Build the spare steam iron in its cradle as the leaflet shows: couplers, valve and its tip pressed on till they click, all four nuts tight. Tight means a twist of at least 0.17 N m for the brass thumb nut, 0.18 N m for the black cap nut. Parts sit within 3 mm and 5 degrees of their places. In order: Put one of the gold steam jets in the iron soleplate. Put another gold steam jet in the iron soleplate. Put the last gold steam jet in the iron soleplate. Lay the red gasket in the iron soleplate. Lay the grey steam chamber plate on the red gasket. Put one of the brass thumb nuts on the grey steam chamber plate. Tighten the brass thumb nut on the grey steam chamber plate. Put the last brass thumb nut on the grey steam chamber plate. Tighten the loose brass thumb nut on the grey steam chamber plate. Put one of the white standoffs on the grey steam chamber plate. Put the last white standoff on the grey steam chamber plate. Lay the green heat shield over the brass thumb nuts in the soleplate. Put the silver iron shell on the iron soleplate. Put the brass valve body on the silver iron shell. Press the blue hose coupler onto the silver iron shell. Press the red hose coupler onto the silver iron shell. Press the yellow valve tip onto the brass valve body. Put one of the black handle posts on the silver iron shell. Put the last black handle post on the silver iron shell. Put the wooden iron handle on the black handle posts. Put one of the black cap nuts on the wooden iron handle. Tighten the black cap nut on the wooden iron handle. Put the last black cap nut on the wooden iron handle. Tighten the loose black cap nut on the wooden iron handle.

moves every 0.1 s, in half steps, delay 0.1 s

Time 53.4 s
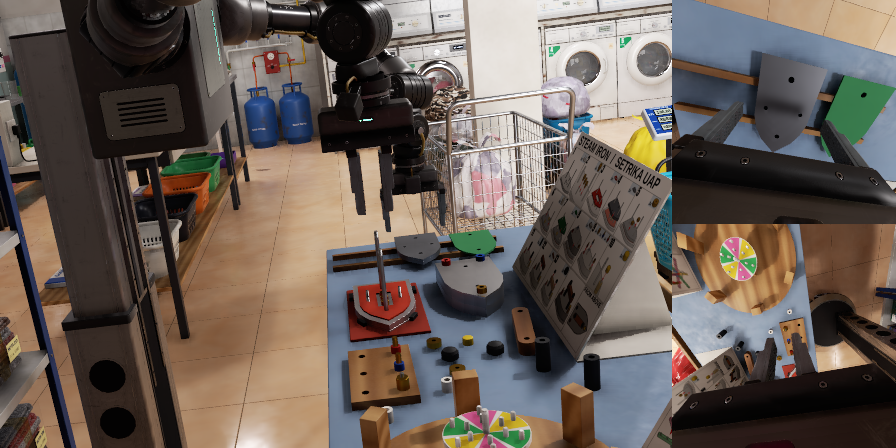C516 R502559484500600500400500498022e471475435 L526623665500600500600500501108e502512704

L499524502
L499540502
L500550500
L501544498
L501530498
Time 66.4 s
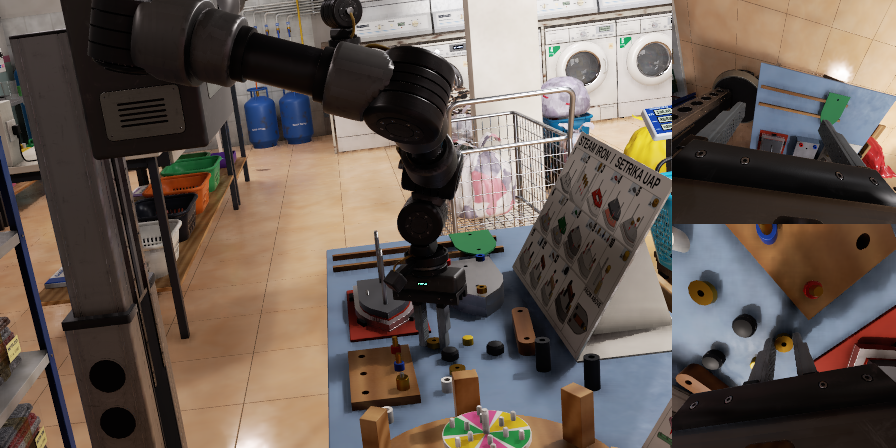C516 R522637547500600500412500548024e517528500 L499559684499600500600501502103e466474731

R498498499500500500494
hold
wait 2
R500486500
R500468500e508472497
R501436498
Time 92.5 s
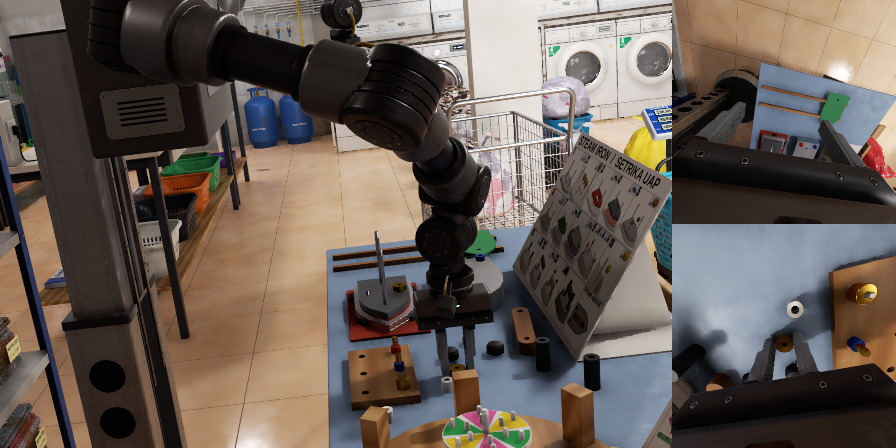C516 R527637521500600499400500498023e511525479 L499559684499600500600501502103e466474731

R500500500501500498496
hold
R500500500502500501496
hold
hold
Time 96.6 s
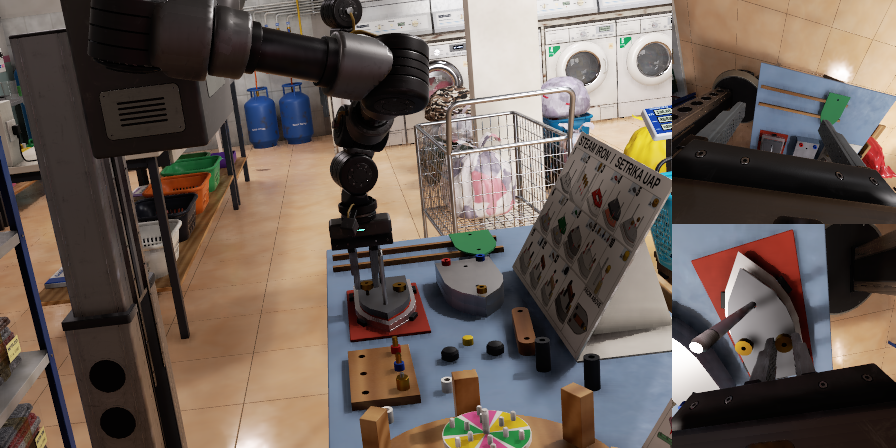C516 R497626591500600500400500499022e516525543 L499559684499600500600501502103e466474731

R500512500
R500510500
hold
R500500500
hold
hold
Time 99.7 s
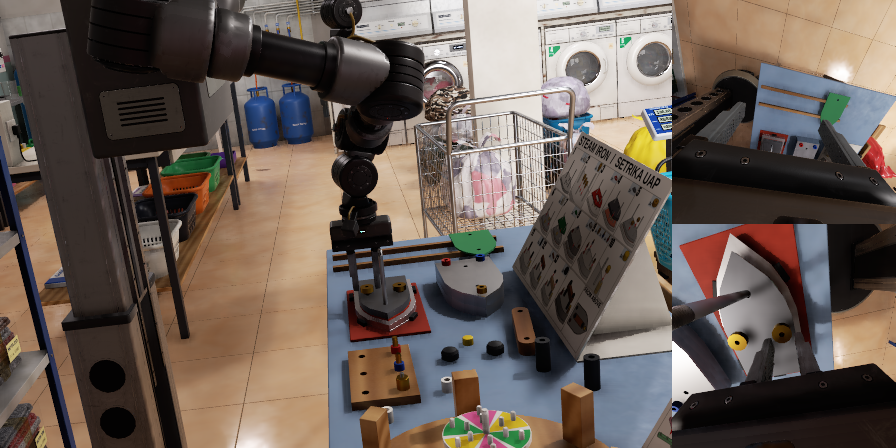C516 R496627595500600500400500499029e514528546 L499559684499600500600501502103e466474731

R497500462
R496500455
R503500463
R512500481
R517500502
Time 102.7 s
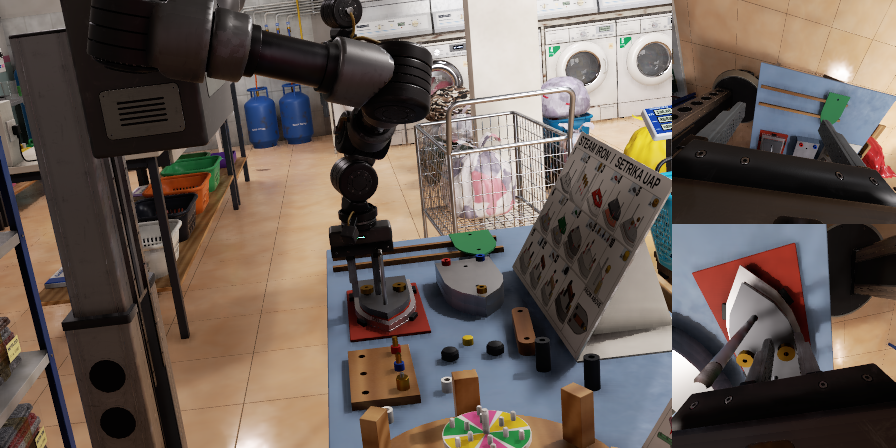C516 R497628588500600500400500498029e516528539 L499559684499600500600501502103e466474731

R503500533
R503500538
R499500531
R488500519
R485500499
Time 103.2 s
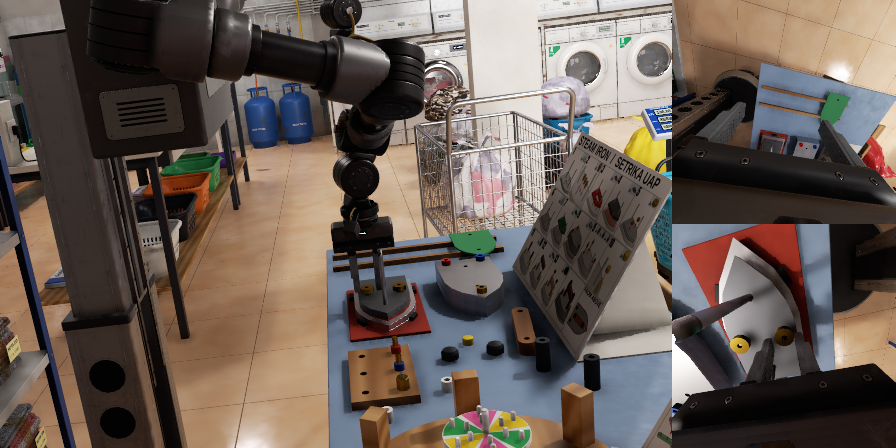C516 R497628595500600500400500498029e515527545 L499559684499600500600501502103e466474731

R487500477
R496500464
R497500458
R502500465
R510500481
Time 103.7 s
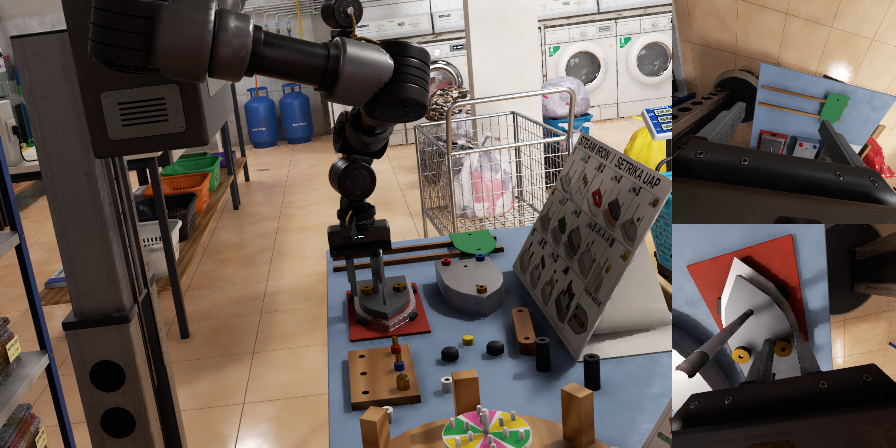C516 R496628589500600500400500498029e516528541 L499559684499600500600501502103e466474731

R517498502
R513498523
R504500536
R505500543
R498500535
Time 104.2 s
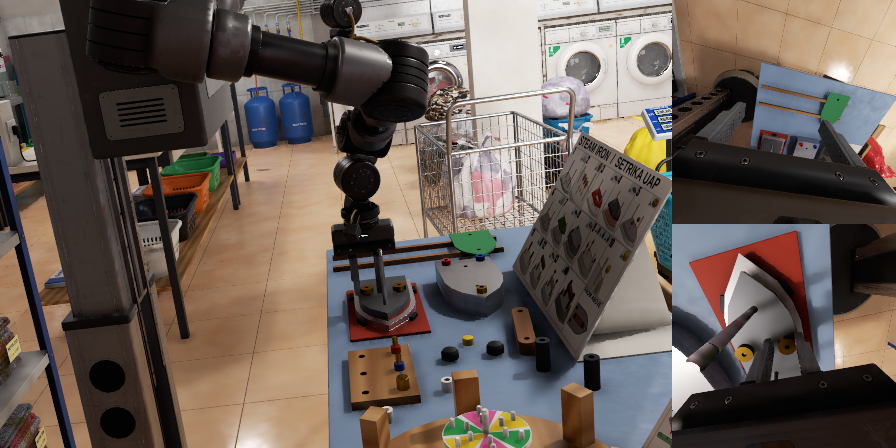C516 R497628592499600500400499498030e516528541 L499559684499600500600501502103e466474731

R490500519
R485500499e499496506
R489500478
R497498467
R499500459
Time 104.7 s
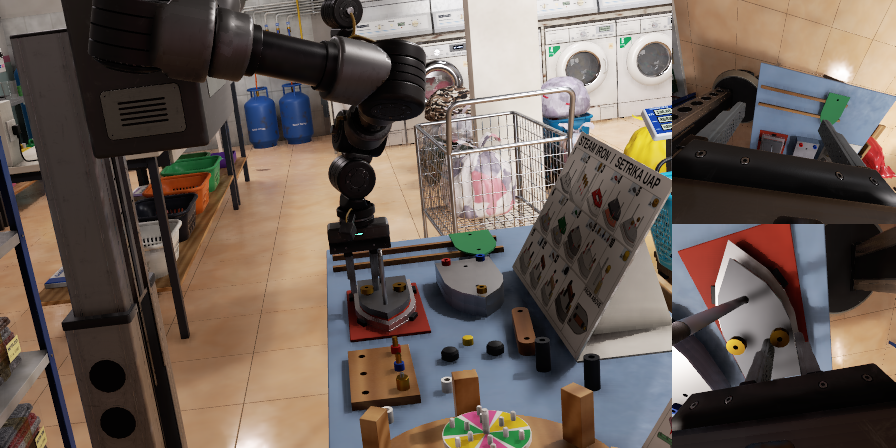C516 R496628593500600500400500498030e515527545 L499559684499600500600501502103e466474731

R497500467
R497500480
hold
hold
hold
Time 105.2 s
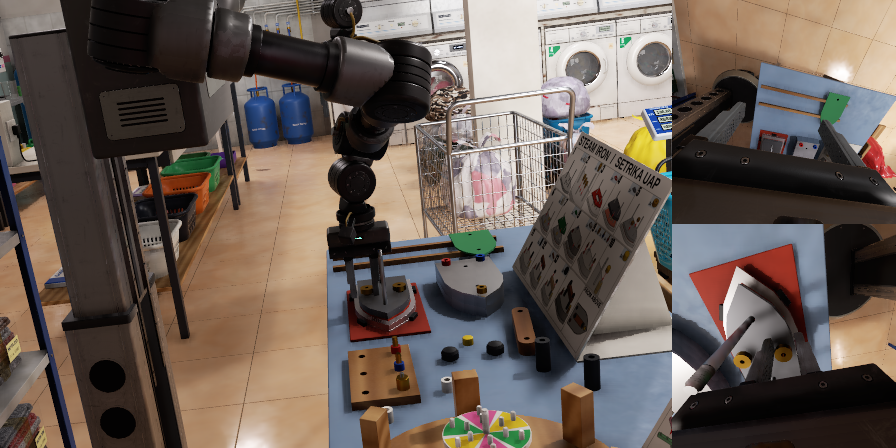C516 R495628588500600500400500499029e516527540 L499559684499600500600501502103e466474731

R509500500
R517500502
R516498513
R507500526
R503500538
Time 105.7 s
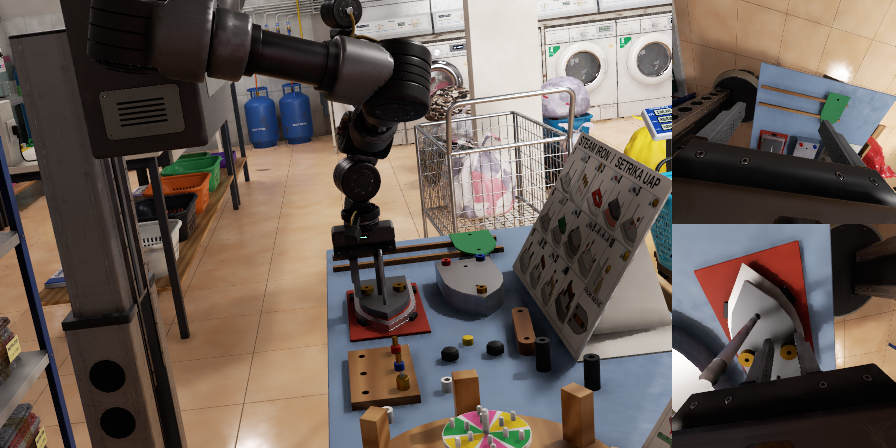C516 R497628589499600500400499498030e516527540 L499559684499600500600501502103e466474731

R502500539
R495500527
R485500510
R485500485
R493500469
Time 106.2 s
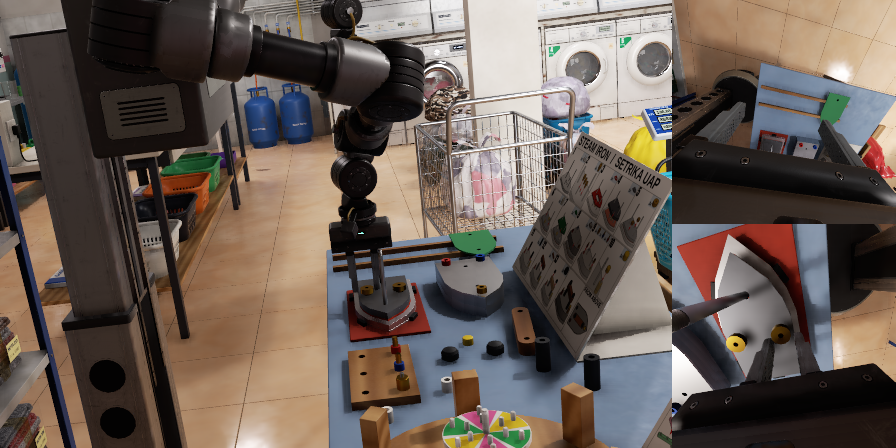C516 R496628595500600500400500498029e514528545 L499559684499600500600501502103e466474731

R498500461
R500500462
R507502474e508492480
R516502490
R515500515
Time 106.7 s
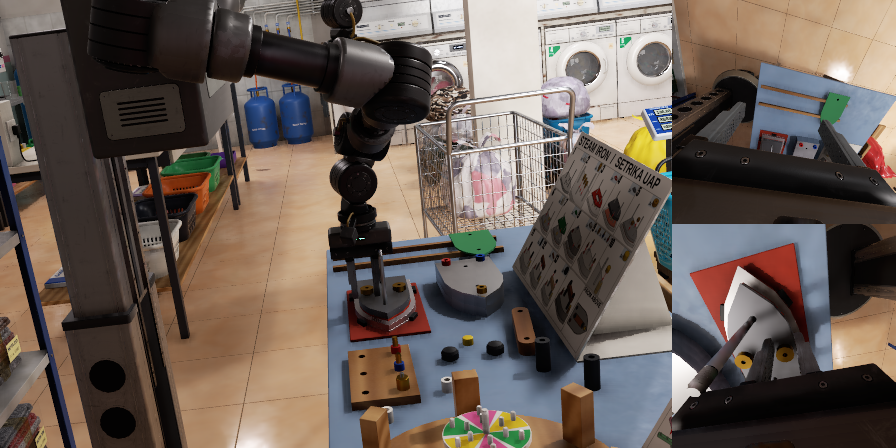C516 R496628587500600500400500498029e516528539 L499559684499600500600501502103e466474731

R505500530
R501498541
R501498541
R494498529
R485498510
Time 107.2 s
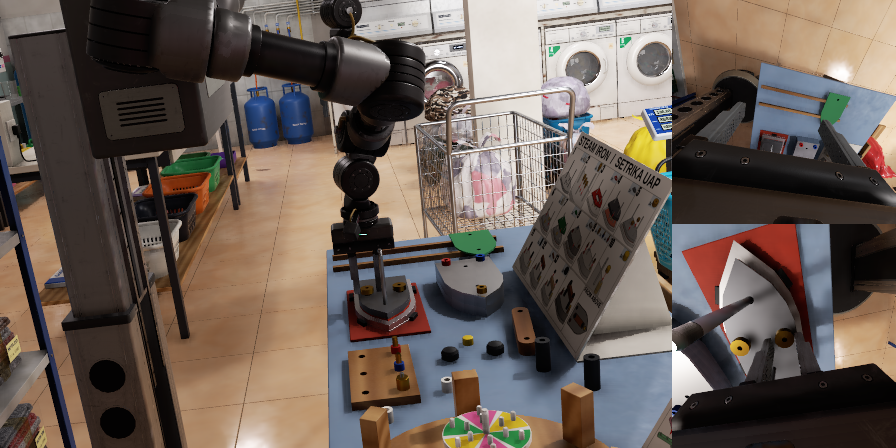C516 R497628594499600500400499498029e515528544 L499559684499600500600501502103e466474731

R485500485
R491502470
R496502460
R498502461
R507502474
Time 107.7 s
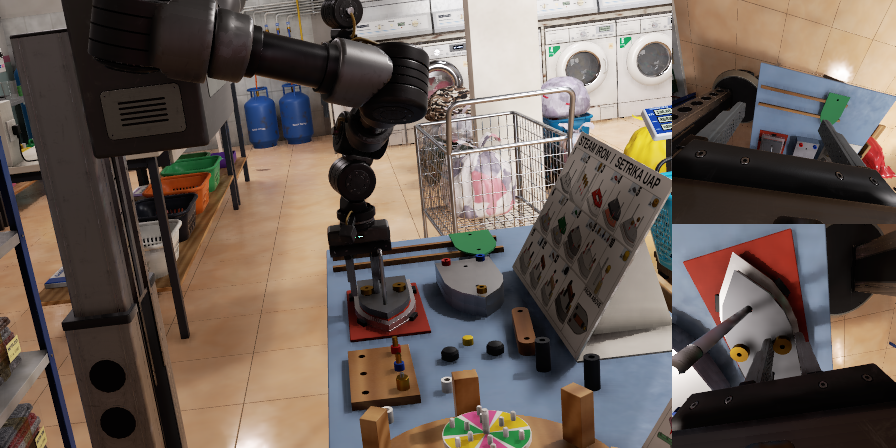C516 R496628590500600500400500498030e515528542 L499559684499600500600501502103e466474731

R515500492
R516498513
R508498529
R504498540e491494538
R504498540
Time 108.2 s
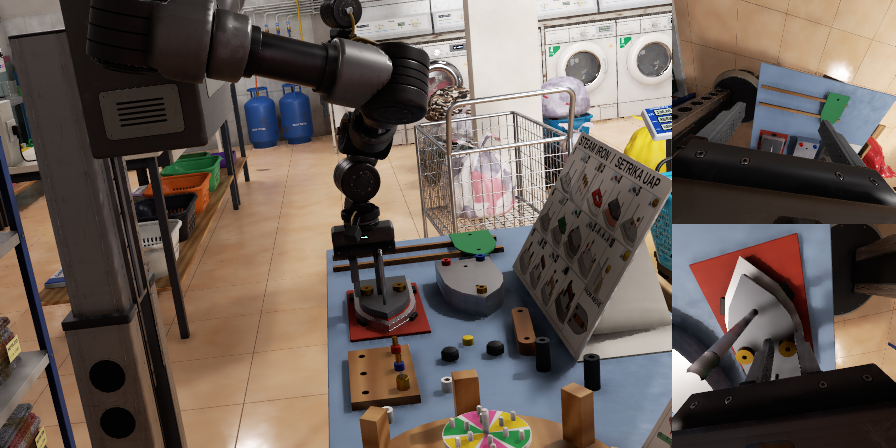C516 R497628591499600500400499498030e516528541 L499559684499600500600501502103e466474731

R497498528
R488500510
R486500488
R490500472
R495500461
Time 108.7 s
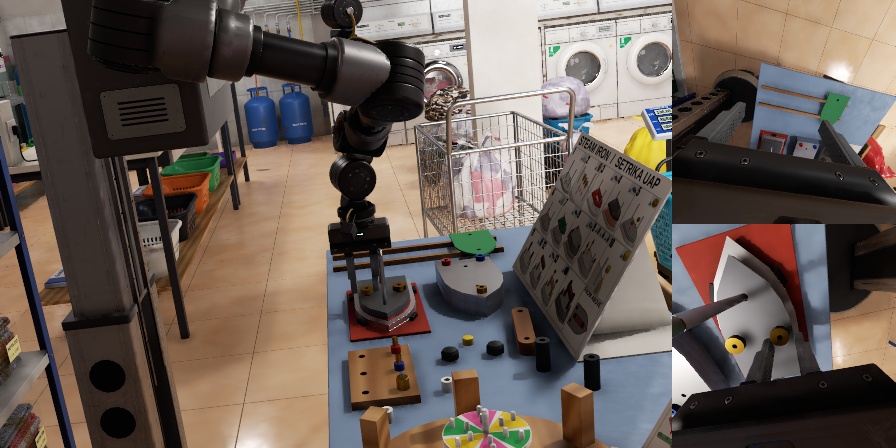C516 R496628594500600500400500498030e514528545 L499559684499600500600501502103e466474731

R498500461
R507500474
R515500490
R514500512
R508498529
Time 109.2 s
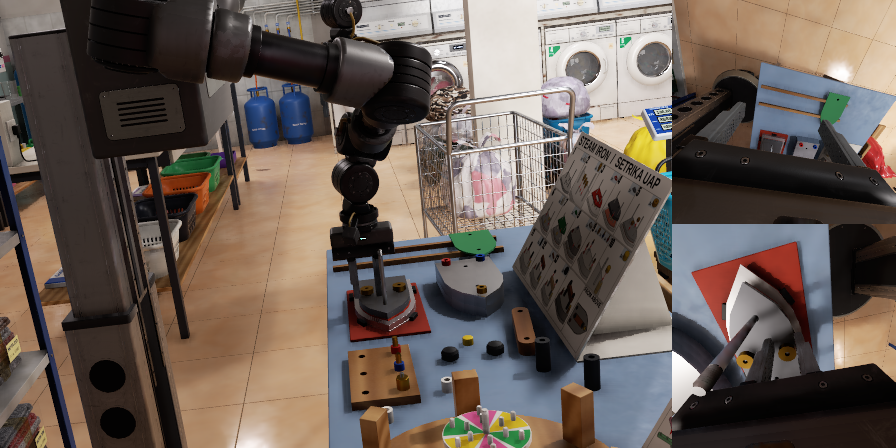C516 R497628588500600500400500498029e516528539 L499559684499600500600501502103e466474731

R501498541
R499498540
R493500526
R486500509
R486502484e503498495
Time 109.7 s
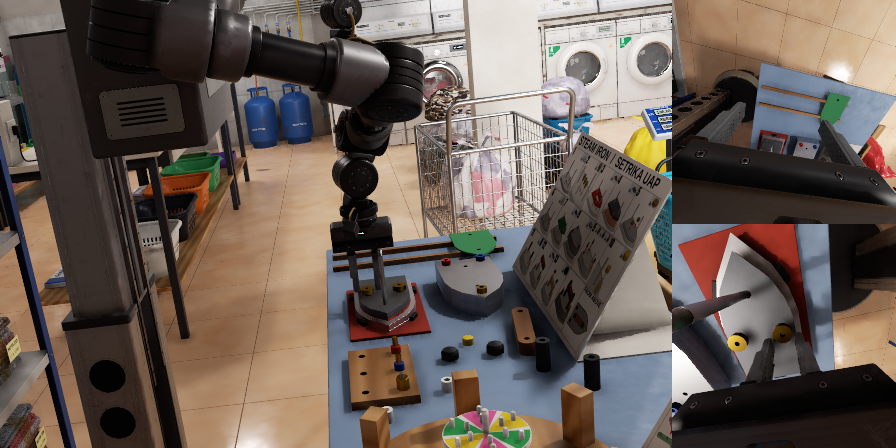C516 R496628595500600500400500498029e514528545 L499559684499600500600501502103e466474731

R492500469
R496500460
R497498462
R507498474
R515498492
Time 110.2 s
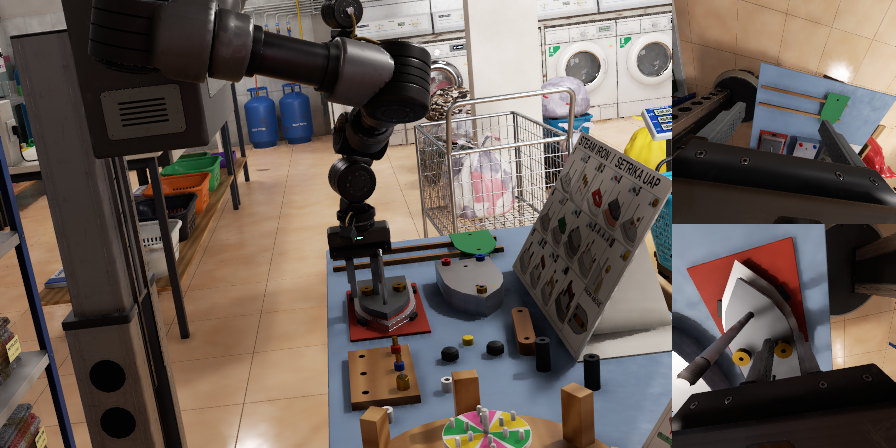C516 R495628588500600500400500498029e516528541 L499559684499600500600501502103e466474731

R516500513
R506500528
R503500538
R502500539
R492500528
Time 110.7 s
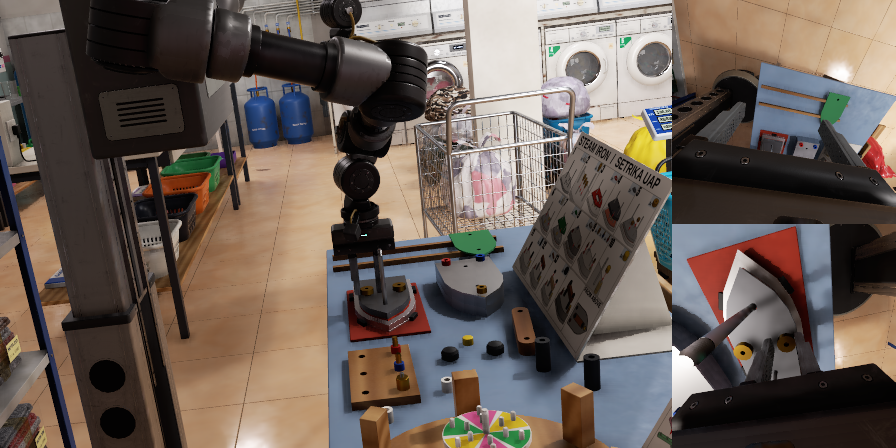C516 R497628592499600500400499498030e515527543 L499559684499600500600501502103e466474731

R485500512
R484500487
R492500471
R496500460
R499502459
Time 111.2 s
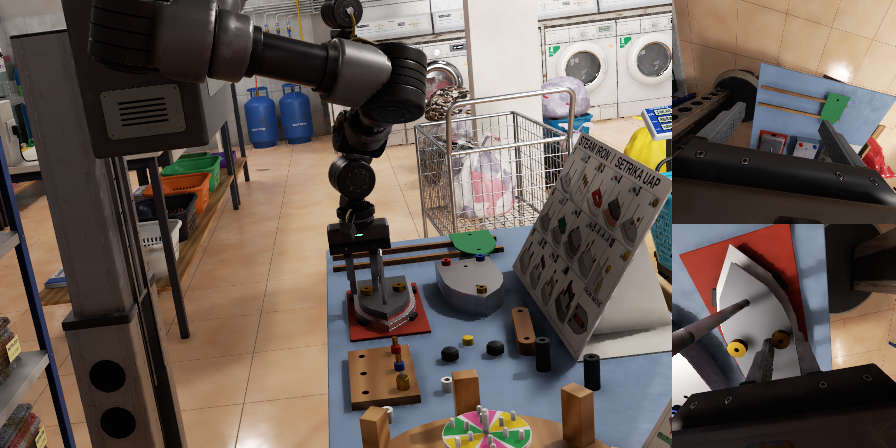C516 R495628592500600500400500498030e515528544 L499559684499600500600501502103e466474731

R509502471e509492478
R517500489
R518500514
R509500530
R503500542
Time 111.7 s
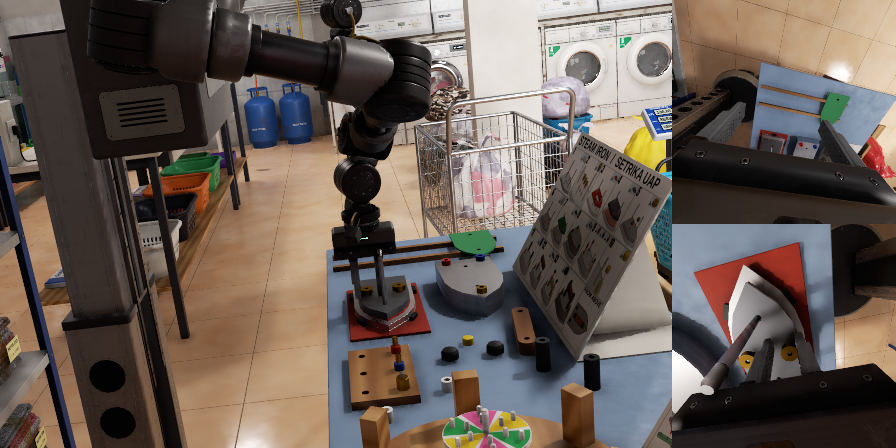C516 R497628588499600499400499498030e516527540 L499559684499600500600501502103e466474731

R504498547
R501500528
R498498508
R498498486
R498498478
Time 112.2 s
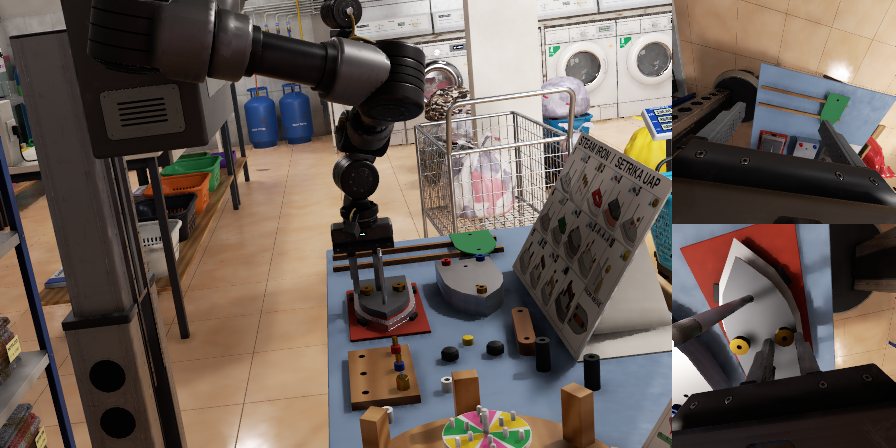C516 R497628594499600500400499498029e515528545 L499559685499600500600501502103e466474731

R499500484
hold
R500500500
hold
hold
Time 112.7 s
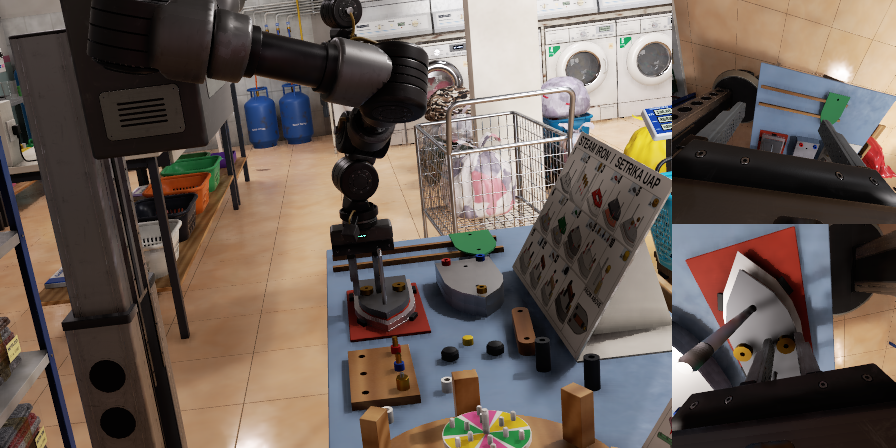C516 R497628591500600500400500498029e515528542 L499559684499600500600501502103e466474731

R498500499500474500503
R498500499500448500500
R498500499500432500500e499498502
R500498500500434500500
R500500500500458500500
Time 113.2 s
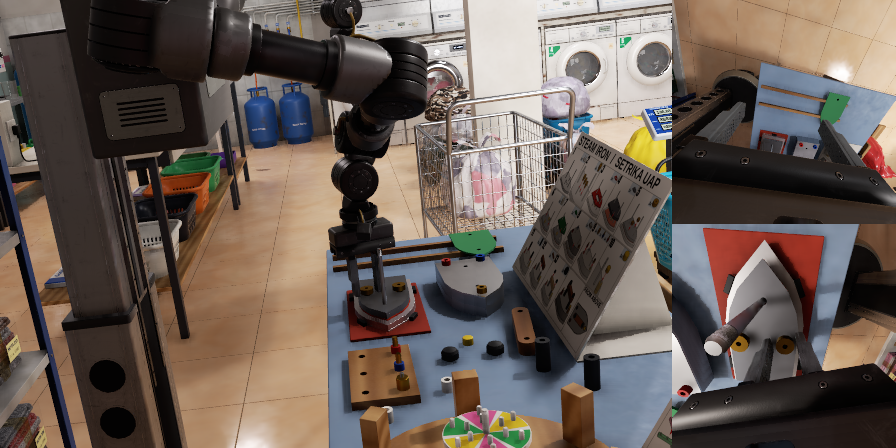C516 R496628591500600500406500465032e515527543 L499559684499600500600501502103e466474731

R500500500
hold
R500498500500500500481
hold
R500500500
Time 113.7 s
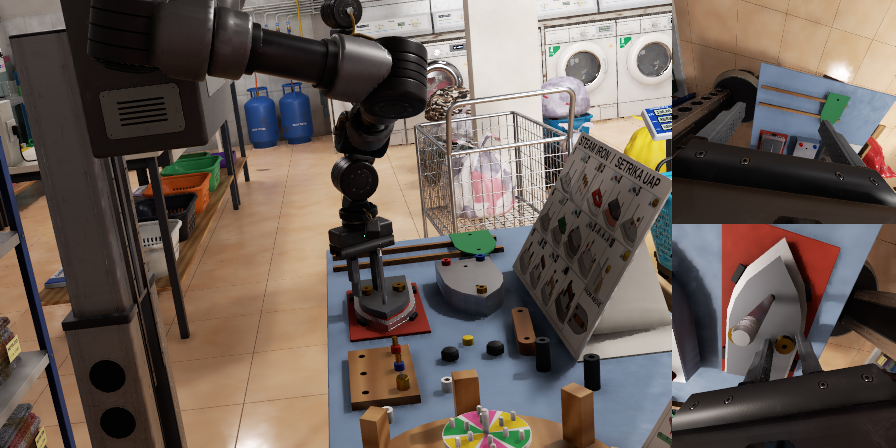C516 R497628591500600500412500453032e515526543 L499559684499600500600501502103e466474731

hold
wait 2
R500500500500504500500
R500500500500518500500
R500502500500534500500
R500502500500544500500
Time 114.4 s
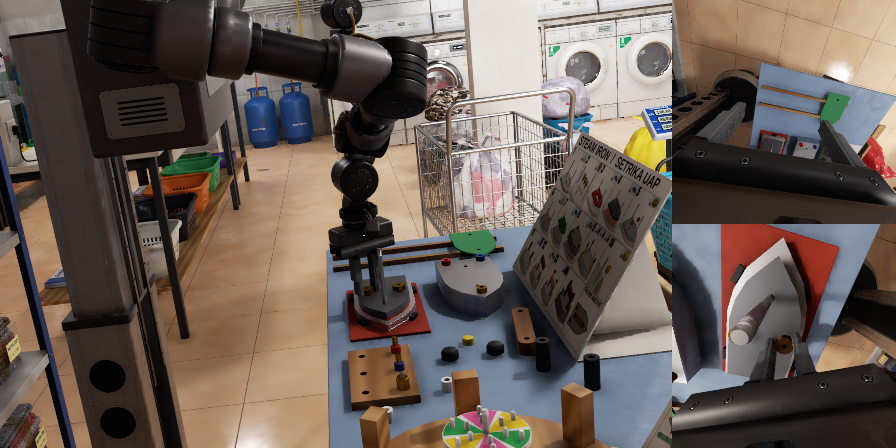C516 R496628591500600500410500456023e515527543 L499559684499600500600501502103e466474731

R500502500500546500500
R500502500500538500500
R500500500500494500500
R500500500500482500500
hold
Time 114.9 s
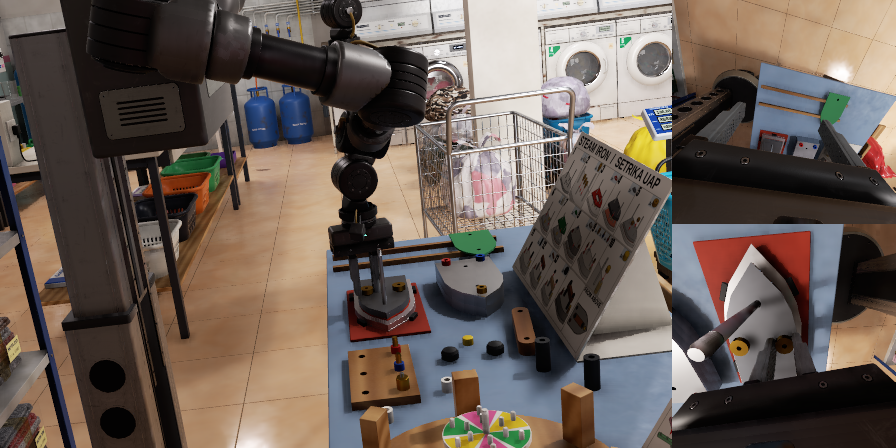C516 R496628591500600500402500480023e515529542 L499559684499600500600501502103e466474731

hold
hold
R500500500500500500514
R500500500500500500511
hold
hold
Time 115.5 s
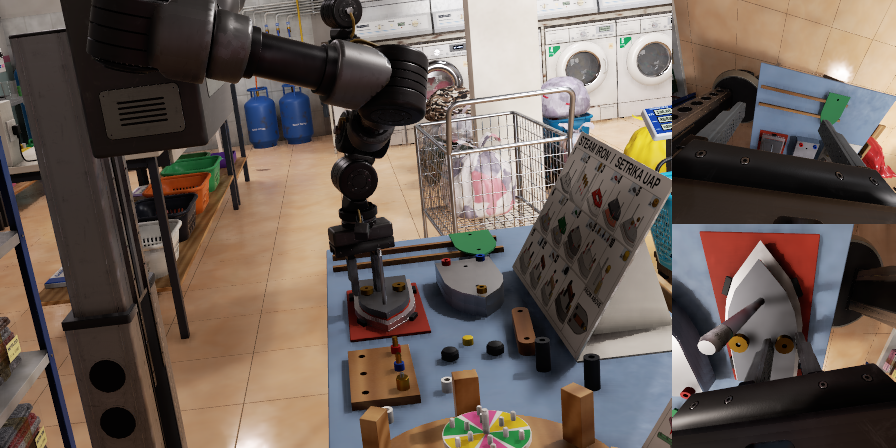C516 R496628591500600500403500474036e515529542 L499559684499600500600501502103e466474731

R501498498
R501486498
R499470497
R490452485498496499500
R481440467496492500505
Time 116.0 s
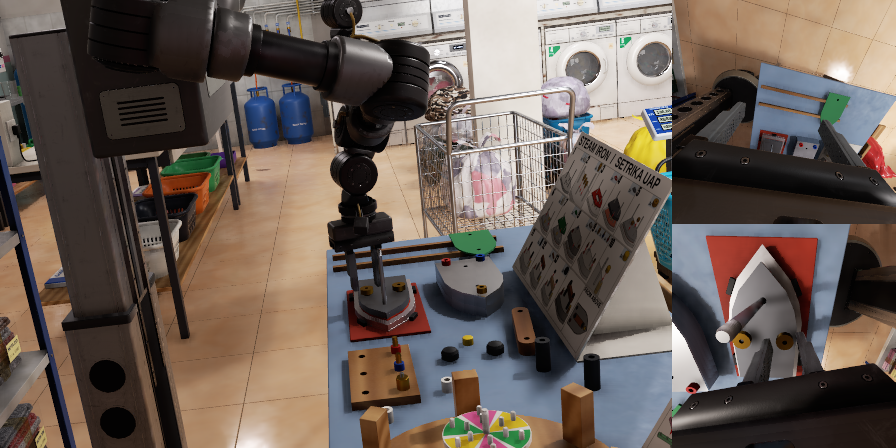C516 R496624591500600500403500474034e516527542 L499559684499600500600501502103e466474731

R467450442492486498500e516460486
R456468420488480496500e513468489
R447486402487474495500e509468500
R452494394485472494497e504476505
R467498386483470493500e505486494
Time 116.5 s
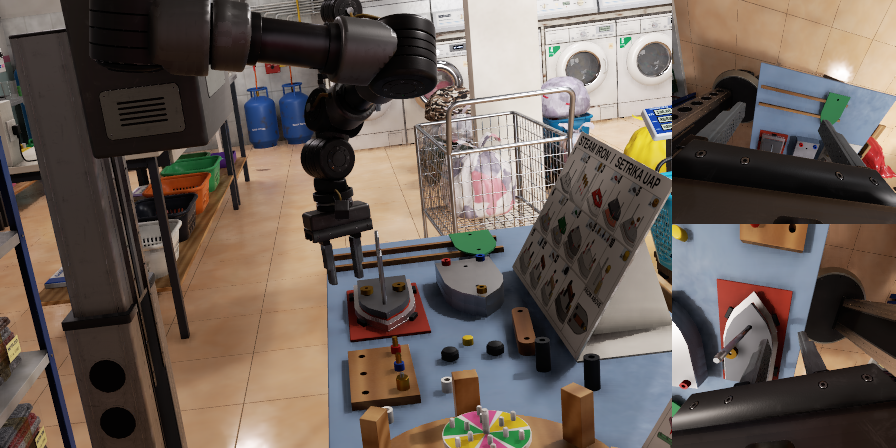C516 R487615574503600492409500459039e519519539 L499559684499600500600501502103e466474731

R490496382484470492507e505496478
R521498382485468490500e513494453
R547498389487470491500e513488437
R567500398487470491500e516480422
R576502407487472491500e512480416
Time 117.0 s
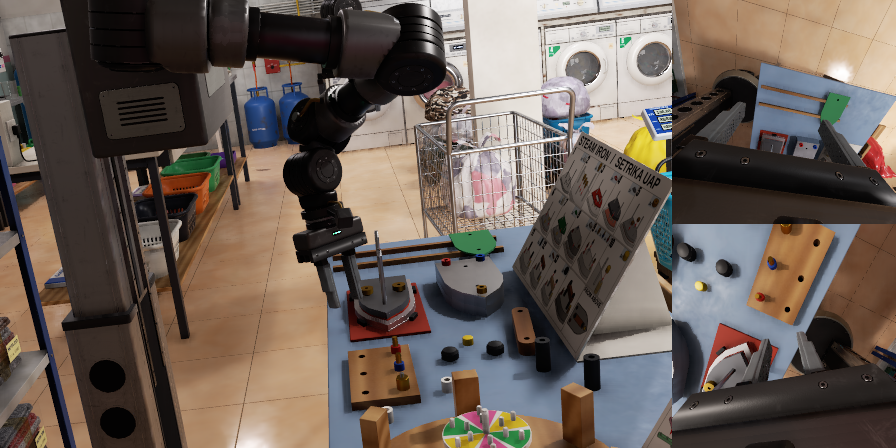C516 R489615546514597483422500437036e521516531 L499559684499600500600501502103e466474731

R579504410488474489500e508484412
R580502411490474488500e501488394
R582500412490474488500e495490385
R584498413490474488500e490484382
R578508421492476489500e476502377
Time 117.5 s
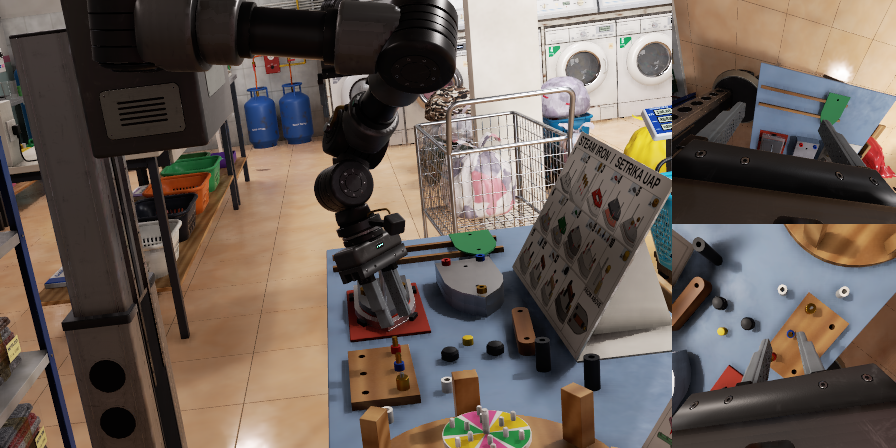C516 R509615524527594478439500421036e522512507 L499559684499600500600501502103e466474731

R568522430494478490500e462526370
R548544448496484491500e454556386
R529558466497488494500e449574412
R511554483e460564447
R503540495501498498500e473544470
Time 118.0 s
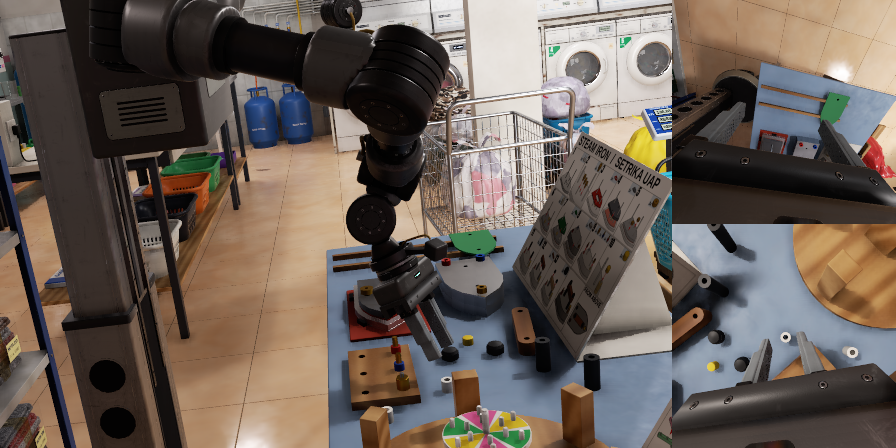C516 R521624510536591478451499413036e513520480 L499559684499600500600501502103e466474731

R501522503e486522488
Re494510495
hold
hold
hold
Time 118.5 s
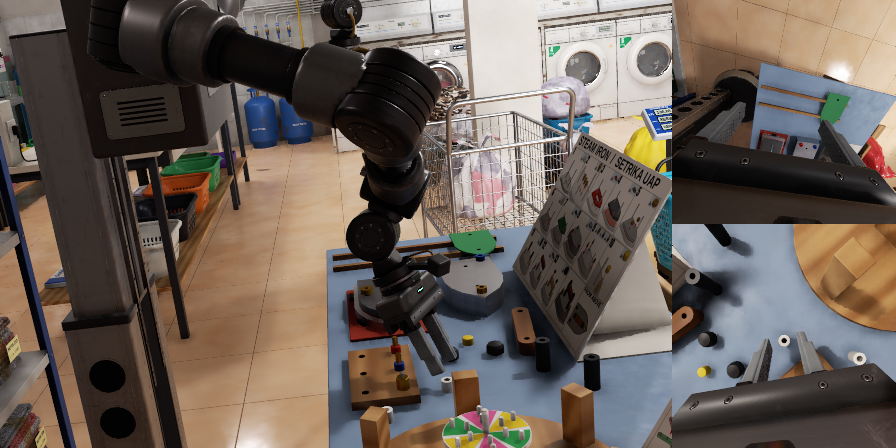C516 R522628510537591479451500413036e509526476 L499559684499600500600501502103e466474731

R499508502
R501518503
R500530504
R501536503e486532497
R499532502e481532492
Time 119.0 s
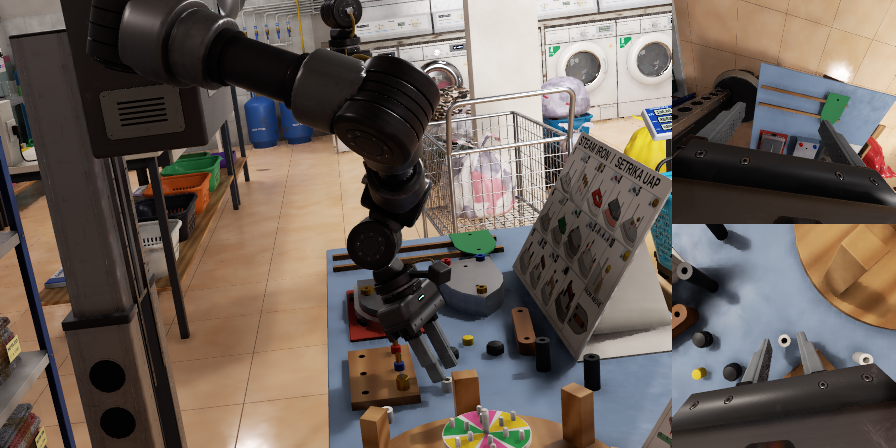C516 R522632510537591479451500413036e509528476 L499559684499600500600501502103e466474731

R500522500e483526489
hold
hold
hold
R500500500500500500477
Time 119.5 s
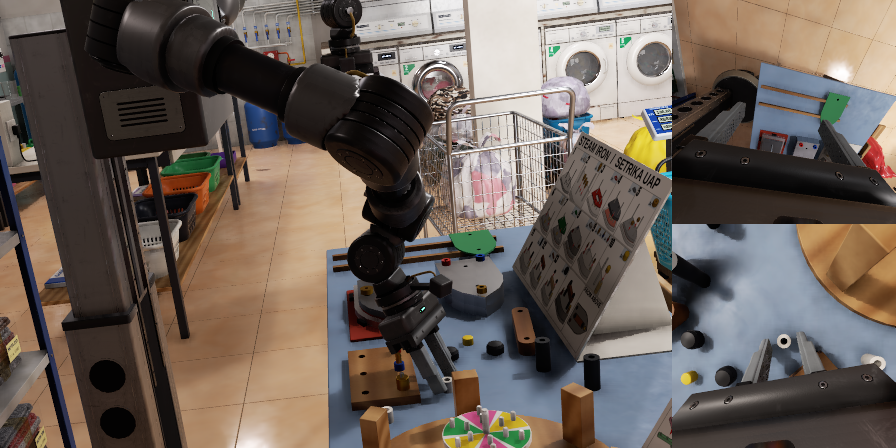C516 R522636511537591479451500413036e506533475 L499559684499600500600501502103e466474731

hold
hold
R498500499
hold
hold
R500500500500500500495
